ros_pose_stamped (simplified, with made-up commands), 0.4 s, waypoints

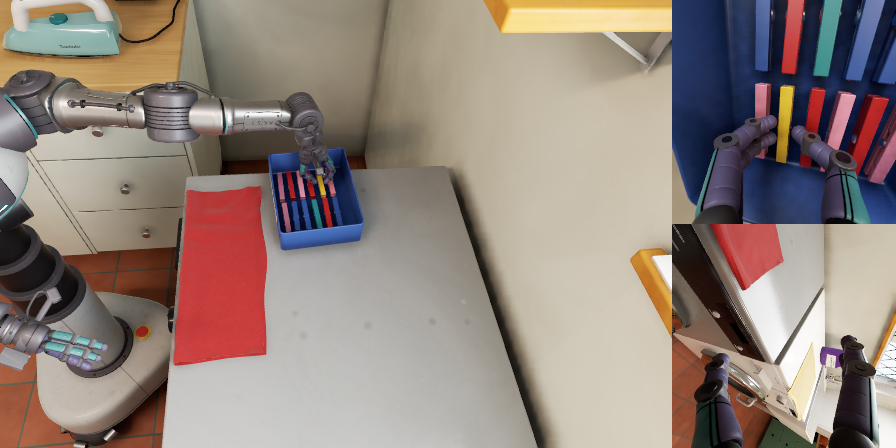R 413 -28 117, 77 39 -50, 44 23 87, 83, tips 0 -51 96, 8 50 97, -8 50 97. L 393 495 26, 18 11 -98, -64 -74 -20, 11, tips 0 12 96, 8 -11 97, -8 -11 96. Camera 786 -18 776, -32 48 -81, 78 62 6
right_pose: {position: {x: 0.4129, y: -0.0281, z: 0.1169}, orientation: {x: 0.451, y: 0.738, z: 0.427, w: 0.263}}
right_gripper: {position: 0.0832}
right_thumb: {thumb_x: 0.0000, thumb_y: -0.0505, thumb_z: 0.0958}
right_index: {index_x: 0.0076, index_y: 0.0495, index_z: 0.0971}
right_middle: {middle_x: -0.0076, middle_y: 0.0496, middle_z: 0.0968}
left_pose: {position: {x: 0.3929, y: 0.4949, z: 0.0260}, orientation: {x: -0.932, y: 0.348, z: -0.065, w: 0.083}}
left_gripper: {position: 0.0113}
left_thumb: {thumb_x: 0.0000, thumb_y: 0.0118, thumb_z: 0.0957}
left_index: {index_x: 0.0076, index_y: -0.0112, index_z: 0.0967}
left_middle: {middle_x: -0.0076, middle_y: -0.0106, middle_z: 0.0964}

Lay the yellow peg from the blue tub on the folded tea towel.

right_pose: {position: {x: 0.4128, y: -0.0285, z: 0.1170}, orientation: {x: 0.451, y: 0.738, z: 0.427, w: 0.262}}
right_thumb: {thumb_x: 0.0000, thumb_y: -0.0498, thumb_z: 0.0962}
right_middle: {middle_x: -0.0076, middle_y: 0.0495, middle_z: 0.0968}
left_pose: {position: {x: 0.3944, y: 0.4954, z: 0.0187}, orientation: {x: -0.931, y: 0.348, z: -0.066, w: 0.083}}
left_gripper: {position: 0.0115}
left_thumb: {thumb_x: 0.0000, thumb_y: 0.0128, thumb_z: 0.0959}
left_index: {index_x: 0.0076, index_y: -0.0111, index_z: 0.0970}
left_middle: {middle_x: -0.0076, middle_y: -0.0108, middle_z: 0.0965}
